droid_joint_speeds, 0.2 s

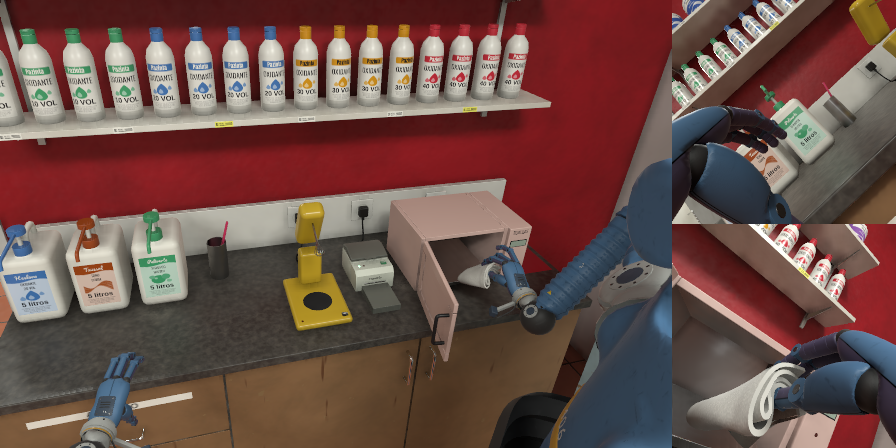R joints 45 103 -104 136 -40 -103 146, 340 -697 982, 63 -59 -51, 20 -50 84, 7, tips 20 43 146, 27 66 146, 7 64 146, -11 121 136. L joints 40 20 -26 66 109 -45 -76, 938 119 926, 42 -64 -65, -35 54 -76, 116, tips 15 27 139, 23 -111 142, 6 -111 142, -10 -112 137. Torso joints 474. Camera 176 569 1821, 42 -76 -50, -87 -49 3

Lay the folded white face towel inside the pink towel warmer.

[0.01, -0.04, 0.01, -0.01, 0.02, -0.03, -0.01, 1.00, 0.000, 0.000, 0.000, 0.000, 0.000, 0.000, 0.000, 0.000, 0.000, 0.000, 0.000, 0.000, 0.00, 0.00, 0.00, 0.00, 0.00, 0.00, 0.00, 0.00, 0.000, 0.000, 0.000, 0.000, 0.000, 0.000, 0.000, 0.000, 0.000, 0.000, 0.000, 0.000, 0.000]
